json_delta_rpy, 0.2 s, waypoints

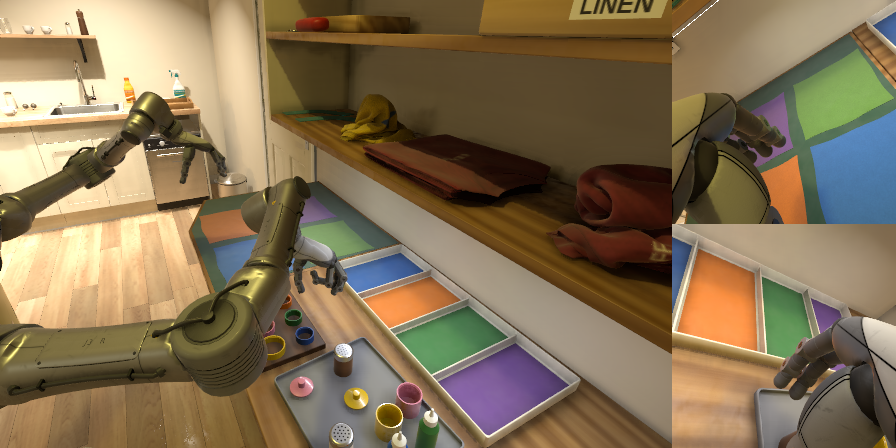R 693 -271 167, 0 0 -100, 79 -61 0, 60, tips 12 12 134, 26 89 136, 7 88 136, -11 43 71. L 637 244 302, 0 0 -100, -100 0 0, 104, tips 9 10 133, 25 -112 135, 7 -113 135, -11 -113 131. Base. Camera 280 -839 699, 56 69 -46, 78 -62 2

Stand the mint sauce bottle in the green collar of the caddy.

{"right": {"position": {"x": -3.1, "y": -49.3, "z": -0.5}, "rotation": {"roll": -0.1, "pitch": 0.1, "yaw": -1.7}, "thumb": {"thumb_x": 0.1, "thumb_y": 0.6, "thumb_z": 0.1}, "index": {"index_x": 0.0, "index_y": 0.2, "index_z": 0.0}, "middle": {"middle_x": 0.0, "middle_y": 0.1, "middle_z": 0.0}, "ring": {"ring_x": 0.0, "ring_y": 0.0, "ring_z": 0.1}}, "left": {"position": {"x": 0.1, "y": 0.1, "z": -0.1}}}
